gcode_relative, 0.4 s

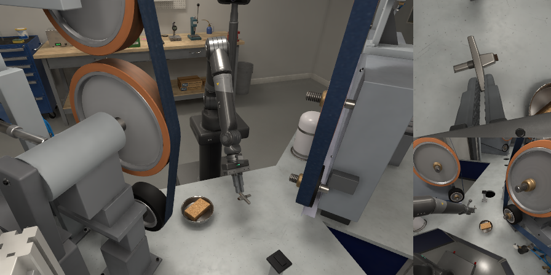R 672 -90 170, 61 -1 -79, 15 -98 12, 9. Camera 1357 -453 938, -80 25 -55, 29 96 1

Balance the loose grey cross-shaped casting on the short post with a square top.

G91 G1 X78.0 Y-0.8 Z42.5 A0.3 B-0.8 C-5.4 S0.4
